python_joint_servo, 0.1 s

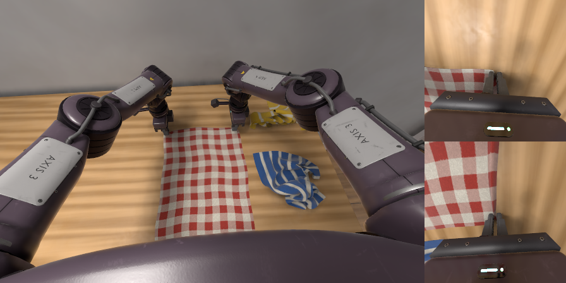R joints 79 3 -126 33 -58 23 41, 621 -151 834, 0 1 -100, 100 -2 0, 7. L joints 75 -3 -125 21 -62 25 34, 627 139 834, 0 0 -100, 100 -1 0, 7. Torso joints 814. Base. Head -6 57. Camera 126 -7 1511, 54 -5 -84, -10 -100 0
right.servo_j([1.372, 0.061, -2.197, 0.574, -1.015, 0.396, 0.709])
right.gripper.move(0.007)
left.servo_j([1.313, -0.051, -2.188, 0.361, -1.074, 0.438, 0.593])
left.gripper.move(0.007)
torso.move(0.814)
base.move(0.000, 0.000, 0.000)
head.move(-0.099, 0.999)

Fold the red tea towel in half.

right.servo_j([1.372, 0.076, -2.187, 0.601, -1.013, 0.378, 0.713])
right.gripper.move(0.004)
left.servo_j([1.318, -0.028, -2.156, 0.398, -1.080, 0.403, 0.590])
left.gripper.move(0.004)
